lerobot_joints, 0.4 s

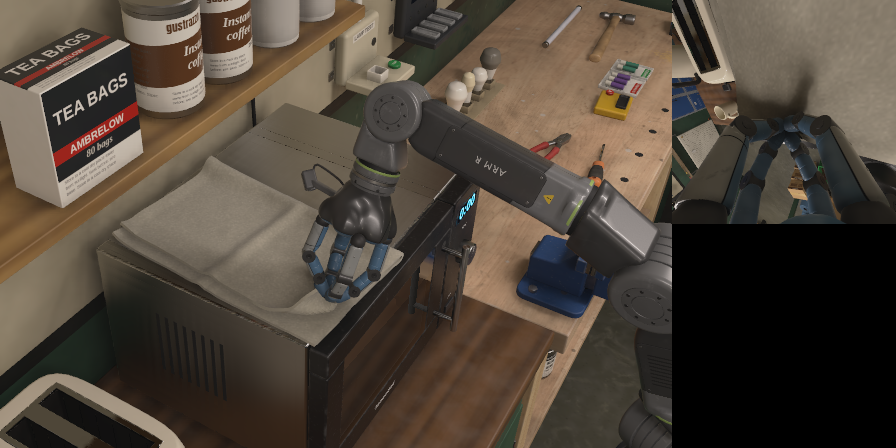R joints -9 15 -57 68 -143 -96 -26, 476 -188 317, 37 23 -90, -92 26 -31, 4, tips 0 -10 145, 11 -2 145, -2 10 145, -8 0 144. Camera 702 626 1093, -21 -76 -62, -97 25 3
{"j1.pos": -9.5, "j2.pos": 14.6, "j3.pos": -56.5, "j4.pos": 68.1, "j5.pos": -142.7, "j6.pos": -95.8, "j7.pos": -26.2, "grip.pos": 2, "thumb_x.pos": 0.0, "thumb_y.pos": -9.6, "thumb_z.pos": 145.2, "index_x.pos": 10.6, "index_y.pos": -1.7, "index_z.pos": 145.2, "middle_x.pos": -1.5, "middle_y.pos": 10.1, "middle_z.pos": 145.2, "ring_x.pos": -8.2, "ring_y.pos": 0.1, "ring_z.pos": 144.3}

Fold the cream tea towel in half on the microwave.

{"j1.pos": -6.5, "j2.pos": 10.6, "j3.pos": -55.7, "j4.pos": 72.3, "j5.pos": -133.6, "j6.pos": -92.4, "j7.pos": -29.3, "grip.pos": 0, "thumb_x.pos": 0.0, "thumb_y.pos": -0.1, "thumb_z.pos": 139.6, "index_x.pos": -5.3, "index_y.pos": 0.2, "index_z.pos": 135.7, "middle_x.pos": -0.3, "middle_y.pos": -6.4, "middle_z.pos": 135.5, "ring_x.pos": 6.0, "ring_y.pos": -0.1, "ring_z.pos": 135.6}
